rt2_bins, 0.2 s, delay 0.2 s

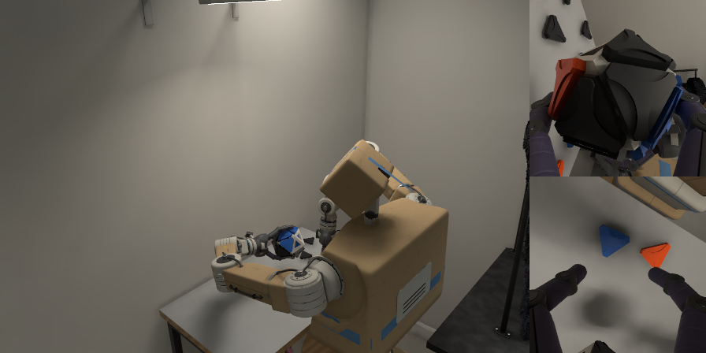R 295 -146 107, -1 13 -99, -42 90 12, 66, tips 0 -41 146, 0 41 147. L 448 -106 163, -25 -94 -22, -16 -18 97, 115, tips 0 64 148, 0 -68 147. Base. Camera -529 935 1020, 67 -64 -38, -71 -70 -5

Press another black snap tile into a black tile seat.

0 127 129 115 123 128 133 121 128 128 128 128 128 128 128 129 128 129 140 129 52 128 128 128 128 128 128 128 128 128
